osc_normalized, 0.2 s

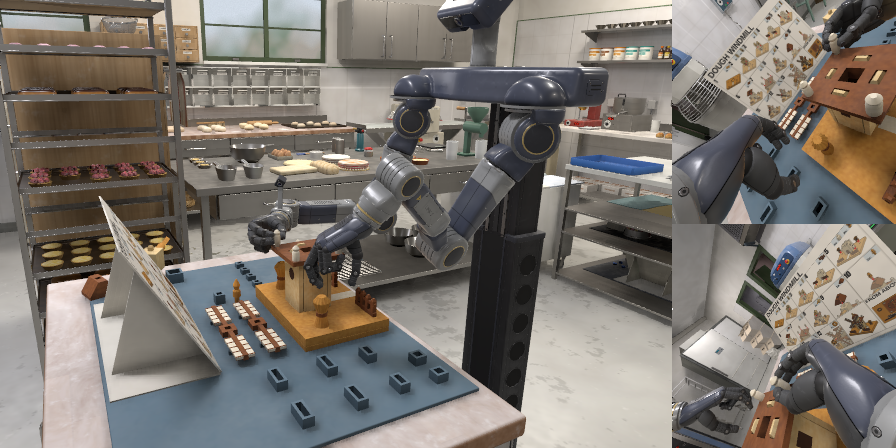R 557 -58 1089, 0 100 0, 100 0 -3, 10, tips 14 33 124, 24 58 125, 6 59 125, -10 43 56, -22 42 51. L 521 168 1062, 0 0 -100, -91 42 0, 48, tips 14 -15 124, 24 -78 125, 6 -78 125, -10 -40 66, -21 -39 60. Base. Camera 954 981 1448, -45 -85 -28, -88 47 1

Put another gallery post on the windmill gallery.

[0.000, -0.002, -0.009, 0.000, 0.000, 0.000, 1.00, 0.000, 0.000, 0.000, 0.000, 0.000, 0.000, 0.000, 0.000, 0.000, 0.000, 0.000, 0.000, 0.000, 0.000, 0.000, 0.000, 0.000, 0.000, 0.000, 0.000, 0.000, 0.01, 0.000, 0.000, 0.000, 0.000, 0.000, 0.000, 0.000, 0.000, 0.000, 0.000, 0.000, 0.000, 0.000, 0.000, 0.000, 0.000, 0.000, 0.000]
